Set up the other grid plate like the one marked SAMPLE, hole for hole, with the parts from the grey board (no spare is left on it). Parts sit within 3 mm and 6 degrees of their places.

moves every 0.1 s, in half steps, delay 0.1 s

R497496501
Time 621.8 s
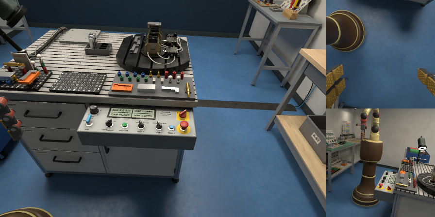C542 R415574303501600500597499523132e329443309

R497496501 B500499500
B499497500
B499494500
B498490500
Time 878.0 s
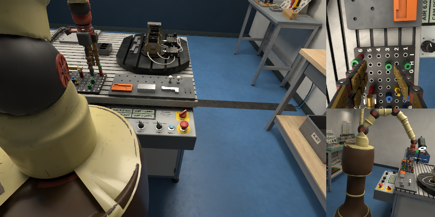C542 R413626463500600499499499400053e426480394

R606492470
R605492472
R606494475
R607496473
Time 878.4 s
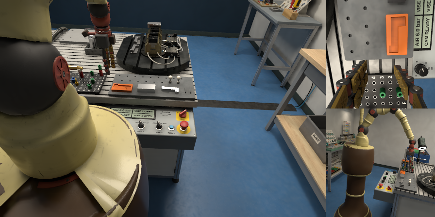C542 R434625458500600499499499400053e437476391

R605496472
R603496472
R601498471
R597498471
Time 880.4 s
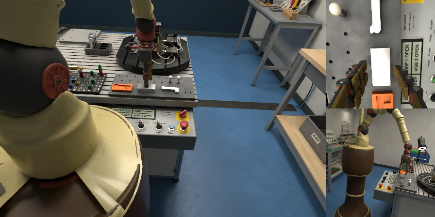C542 R479634447500600499499499400053e464478389

hold
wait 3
R495496496
R494496498
hold
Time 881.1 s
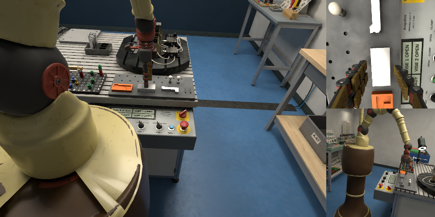C542 R479634447500600499499499400053e464479389

hold
hold
R497500497
R498506495
R498512495499500502500
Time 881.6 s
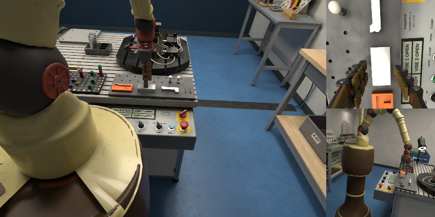C542 R479635447500600499499499400053e463479390

R499516497
R499516497
R499514497
R497512497
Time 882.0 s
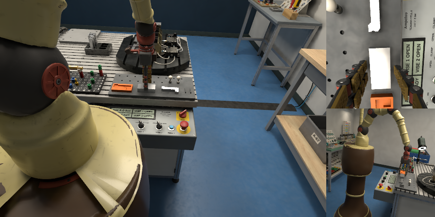C542 R479638446499600498499498400053e464481391

R499510497
R499508497
R499504497
R499502497
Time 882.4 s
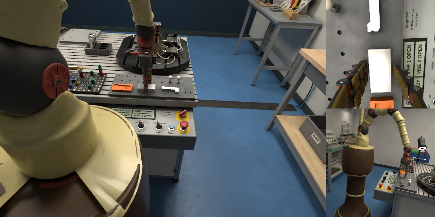C542 R479641446499600498499498400053e465483392

hold
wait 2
R498496499500500500460
R498498499500500500460
R498498499502500501460
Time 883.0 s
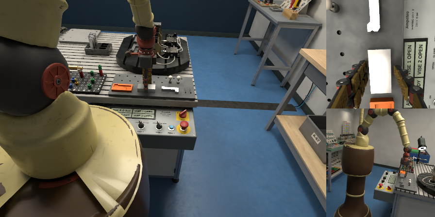C542 R479641446499600498499498400053e465484393

hold
hold
R498496495500500500460
R497496497500500500460
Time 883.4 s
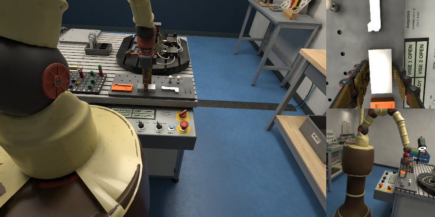C542 R479642447499600499499499400043e465484393

R499496497500500500490
R499496497500498500490
R499496497500498500490
hold
